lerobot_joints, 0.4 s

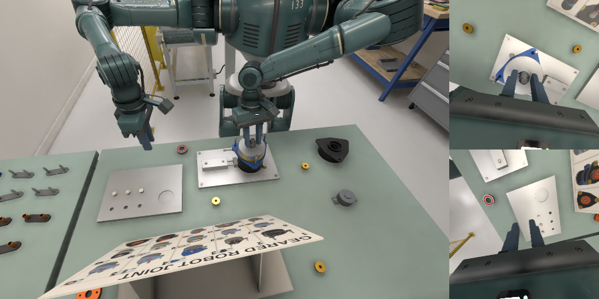R joints 112 65 -114 102 -82 84 -59, 450 -347 192, 1 0 -100, 100 7 1, 22. L joints 107 -2 -115 102 -89 70 -56, 379 -50 126, 22 9 -97, 37 -93 -1, 28. Torso joints 456. Base. Camera 825 -118 605, -65 -3 -76, -4 100 -1
{"right_j1.pos": 111.5, "right_j2.pos": 64.7, "right_j3.pos": -113.9, "right_j4.pos": 101.8, "right_j5.pos": -82.3, "right_j6.pos": 83.7, "right_j7.pos": -59.4, "right_grip.pos": 20, "left_j1.pos": 106.9, "left_j2.pos": -2.2, "left_j3.pos": -114.8, "left_j4.pos": 101.9, "left_j5.pos": -89.5, "left_j6.pos": 70.0, "left_j7.pos": -56.0, "left_grip.pos": 25, "t1.pos": 456.4, "forward.pos": 0.0, "left.pos": 0.0, "turn_left.pos": 0.0}

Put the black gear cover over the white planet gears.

{"right_j1.pos": 111.4, "right_j2.pos": 64.6, "right_j3.pos": -114.0, "right_j4.pos": 101.8, "right_j5.pos": -82.3, "right_j6.pos": 83.5, "right_j7.pos": -59.3, "right_grip.pos": 20, "left_j1.pos": 111.4, "left_j2.pos": 4.4, "left_j3.pos": -112.4, "left_j4.pos": 108.5, "left_j5.pos": -86.1, "left_j6.pos": 71.3, "left_j7.pos": -57.0, "left_grip.pos": 58, "t1.pos": 457.4, "forward.pos": -0.1, "left.pos": -0.1, "turn_left.pos": 0.0}
